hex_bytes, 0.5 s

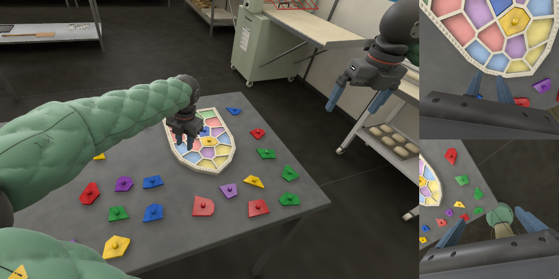R 401 308 471, 0 100 0, 100 0 3, 110. L -44 530 520, 0 100 1, 86 0 -50, 32. Base. Camera 615, 5 69 72, 100 -8 0

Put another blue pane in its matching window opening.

8078028038008008000002EA6DE8F57FB818912B54800800800
